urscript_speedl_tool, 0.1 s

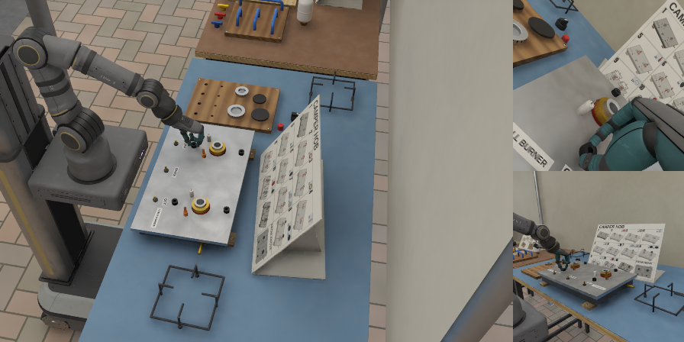R -151 1170 1114, 1 100 0, 98 -1 -17, 4, tips 13 27 104, 14 50 105, 5 37 57. Base. Camera 1229, 2 76 65, 100 -3 0

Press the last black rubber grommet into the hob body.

speedl(in_tool([0.004, 0.004, 0.006, 0.00, 0.00, 0.00]), a=5)
rq_move(255)
set_thumb([0.000, 0.000, 0.000])
set_index([0.000, 0.000, 0.000])
set_middle([0.000, 0.001, -0.016])
set_base([0.000, 0.000, 0.00])
